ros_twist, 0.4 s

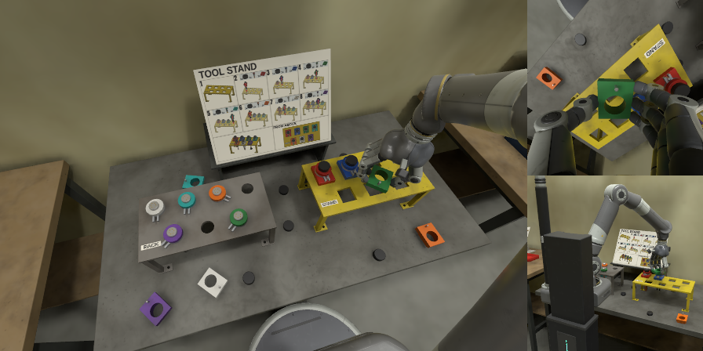R 499 -277 247, 3 4 -100, 70 71 5, 53, tips 0 -39 176, 30 37 178, 0 37 178, -30 37 178. Base. Camera 222 151 839, 52 -14 -84, -27 -96 0

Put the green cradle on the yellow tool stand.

twist: {linear: {x: 0.072, y: -0.056, z: 0.000}, angular: {x: -0.01, y: 0.00, z: 0.62}}
gripper: {position: 0.038}
thumb: {thumb_x: 0.000, thumb_y: 0.000, thumb_z: 0.000}
index: {index_x: 0.000, index_y: 0.000, index_z: 0.000}
middle: {middle_x: 0.000, middle_y: 0.000, middle_z: 0.000}
ring: {ring_x: 0.000, ring_y: 0.000, ring_z: 0.000}
cmd_vel: {linear: {x: 0.000, y: 0.000}, angular: {z: 0.000}}
